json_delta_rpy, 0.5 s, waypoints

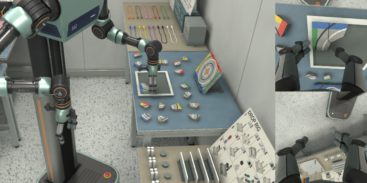R 236 -321 164, 0 2 -100, -19 98 2, 70, tips 0 -44 146, 12 43 147, -12 43 147. L 328 306 50, 1 -1 -100, -53 85 -1, 58, tips 0 38 146, 12 -37 147, -12 -38 147. Base. Camera 915 -1096 1111, -35 73 -59, 89 45 4

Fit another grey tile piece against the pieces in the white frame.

{"right": {"position": {"x": 0.4, "y": -0.3, "z": -0.2}, "thumb": {"thumb_x": 0.0, "thumb_y": 0.2, "thumb_z": 0.0}, "index": {"index_x": 0.0, "index_y": 0.3, "index_z": 0.0}, "middle": {"middle_x": 0.0, "middle_y": 0.3, "middle_z": 0.0}}, "left": {"position": {"x": 56.7, "y": 43.9, "z": 28.1}, "rotation": {"roll": 0.0, "pitch": 0.0, "yaw": -0.8}, "grip": 0.50, "thumb": {"thumb_x": 0.0, "thumb_y": 2.9, "thumb_z": 0.0}, "index": {"index_x": 0.0, "index_y": -1.0, "index_z": 0.0}, "middle": {"middle_x": 0.0, "middle_y": -1.6, "middle_z": 0.0}}, "base": {"forward": -0.2, "left": 0.5, "turn_left": 0.0}}
